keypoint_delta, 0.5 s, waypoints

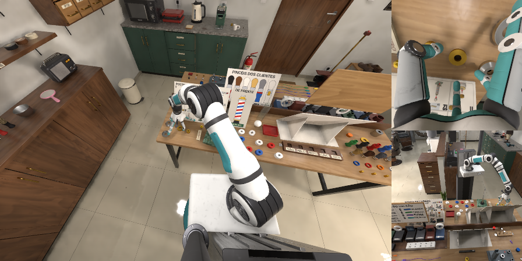R -122 826 590, 0 100 0, -56 0 83, 88, tips 0 -54 146, 113 -37 129, 30 41 147, -30 42 147, -111 -36 131. Base. Camera 888, 0 84 54, 100 0 0

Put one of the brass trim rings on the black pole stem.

R500514499488501522513500481t500513496i500500500m493491495r507490495l498499498 B500500500
